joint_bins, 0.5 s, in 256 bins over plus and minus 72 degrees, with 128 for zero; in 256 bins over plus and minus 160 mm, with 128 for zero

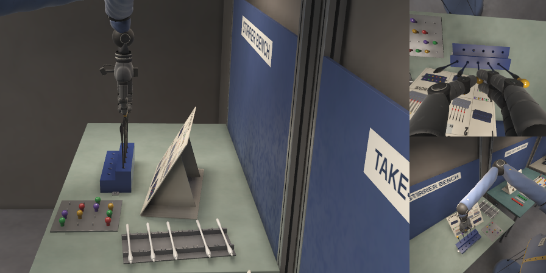R joints 105 16 -113 104 -68 9 104, 708 30 283, 0 0 -100, 29 96 0, 0, tips 0 -13 176, 15 7 177, -15 12 178. Torso joints 912. Base. Camera 268 -1819 866, 36 87 -34, 93 -37 3

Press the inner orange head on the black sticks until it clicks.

128 128 128 128 128 128 128 0 128 123 130 128 130 128 128 134 130 128 128 128 128
